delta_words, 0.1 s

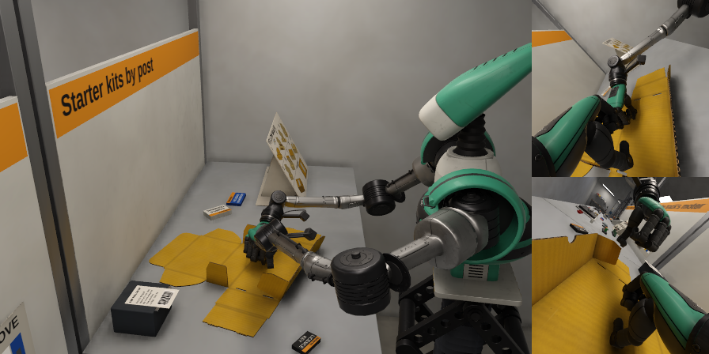R -15 796 1221, -16 93 -34, -36 -37 -86, 7, tips 13 17 107, 20 35 72, 6 44 74, -10 40 66, -21 39 60. L 9 711 1152, -4 95 30, 12 30 -95, 8, tips 16 -16 107, 20 -35 72, 6 -43 74, -10 -40 66, -21 -39 60. Base. Camera 809, 0 38 92, 100 0 0

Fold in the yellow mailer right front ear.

R right 2 down 15 near 2 tipnear 2 open 1t504500500i500500500m500500500r500500500l500499500 L left 2 down 1 tipaway 0t500500500i500500501m500500500r500500500l500500500 B500500500
